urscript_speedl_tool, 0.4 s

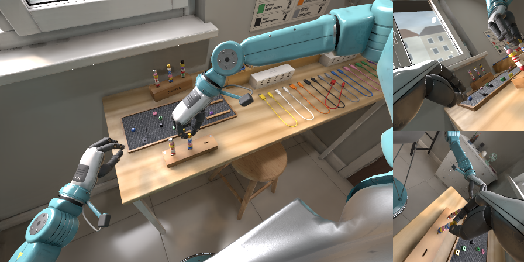R -21 423 308, -1 100 1, -89 -1 -45, 1, tips 15 35 124, 16 58 125, 7 44 66. L -223 468 280, 32 59 74, 0 79 -62, 2, tips 15 -38 124, 21 -55 125, 4 -56 125. Base. Camera 523, 0 80 60, 100 0 0

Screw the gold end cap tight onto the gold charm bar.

speedl(in_tool([0.000, -0.002, 0.000, 0.01, 0.00, 0.65]), a=5) # right
rq_move(255) # right
set_thumb([0.000, 0.000, 0.000]) # right
set_index([0.000, 0.000, 0.000]) # right
set_middle([0.000, 0.000, 0.000]) # right
speedl(in_tool([0.000, 0.000, 0.000, 0.00, 0.00, 0.00]), a=5) # left
rq_move(249) # left
set_thumb([0.000, 0.000, 0.000]) # left
set_index([0.000, 0.000, 0.000]) # left
set_middle([0.000, 0.000, 0.000]) # left
set_base([0.000, 0.000, 0.000])
